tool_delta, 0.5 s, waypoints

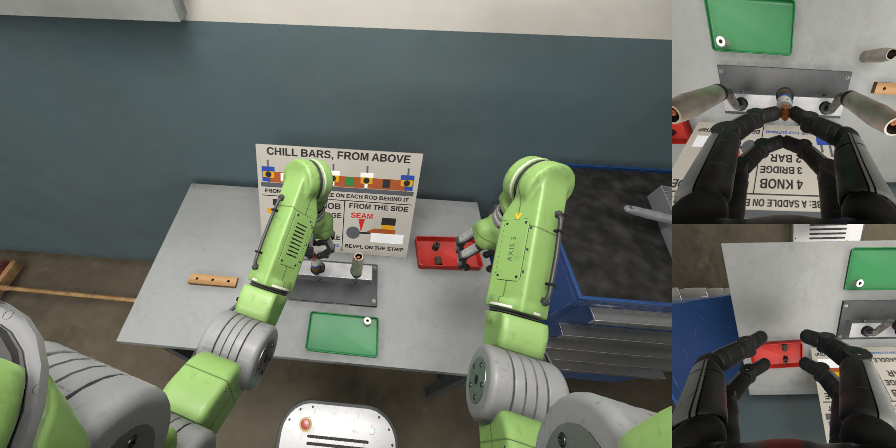R 319 617 333, 0 100 0, -100 0 8, 35, tips 18 -26 146, 18 26 146, -18 26 146, -18 -25 146. L -52 680 398, 0 100 0, -100 0 6, 7, tips 19 12 145, 18 -11 144, -18 -5 142, -18 4 142. Base. Head 5 55. Camera 1659, 0 82 57, 100 0 0

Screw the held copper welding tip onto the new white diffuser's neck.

R500500500500500501501t500501500i500500500m500500500r500500500 L502492499500500545493t500469480i502540471m500534474r500467475 B500500500 E500500
